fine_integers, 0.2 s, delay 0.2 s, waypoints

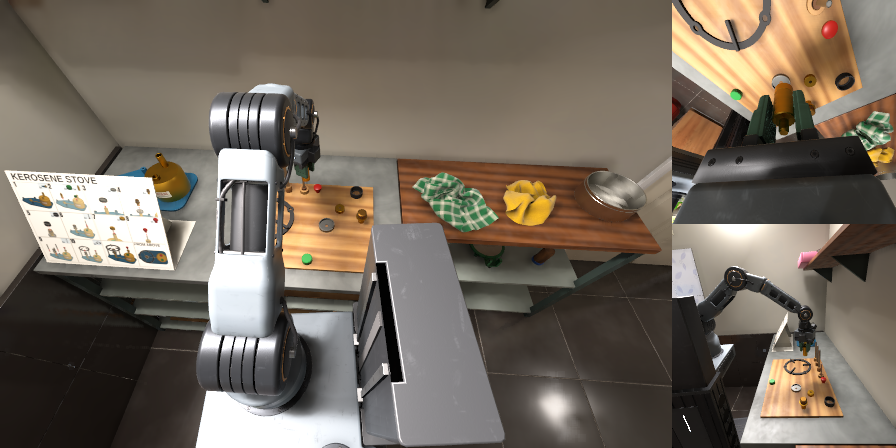R 7 -531 223, 0 0 -100, -52 -86 0, 24. Base. Head -92 55. Camera -63 94 831, -2 -57 -82, -100 4 0
661,-53147,22337,30249,-8393,86,2408,0,0,0,-16072,9616

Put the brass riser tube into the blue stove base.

754,-53335,24045,30658,-6697,-50,1918,-15,0,-2,-16074,9615
